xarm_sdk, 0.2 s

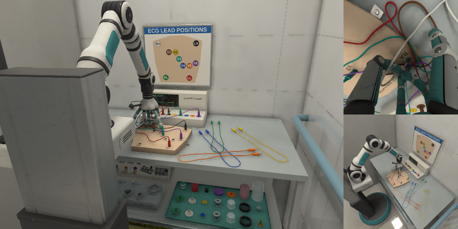R 595 -12 56, 0 0 -100, 97 -23 0, 6, tips 0 -12 134, 93 -30 143, 5 6 130, -6 11 135, -93 -30 143. Base. Camera -583 -429 570, 91 22 -35, 23 -97 -3
arm.set_servo_cartesian([595.0, -12.3, 55.8, -180.0, -0.1, 76.4])
arm.set_gripper_position(31)
arm.move_thumb(0.0, -11.9, 133.7)
arm.move_index(92.8, -30.0, 143.2)
arm.move_middle(5.3, 5.6, 129.6)
arm.move_ring(-6.5, 11.3, 134.9)
arm.move_little(-93.3, -30.3, 143.4)
base.move(0.0, 0.0, 0.0)

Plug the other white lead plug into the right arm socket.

arm.set_gripper_position(0)
arm.move_thumb(0.0, -4.0, 126.9)
arm.move_index(101.3, -33.1, 138.2)
arm.move_middle(9.4, 12.2, 135.6)
arm.move_ring(-1.0, 2.3, 127.1)
arm.move_little(-99.3, -32.3, 139.3)
base.move(-0.1, 0.0, 0.0)
